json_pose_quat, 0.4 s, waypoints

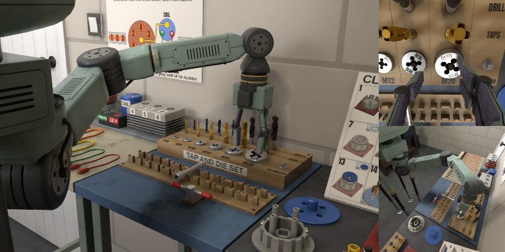R 780 -66 83, -2 0 -100, 1 -100 0, 59. Base. Camera -40 -521 416, 75 59 -30, 62 -78 1
{"arm": {"position": [0.780, -0.066, 0.083], "rotation": [0.000, -1.000, -0.006, 0.011], "gripper": 0.059}, "base": [0.000, 0.000, 0.000]}

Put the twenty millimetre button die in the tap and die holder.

{"arm": {"position": [0.724, -0.025, 0.095], "rotation": [0.001, -0.997, -0.006, 0.078], "gripper": 0.016}}
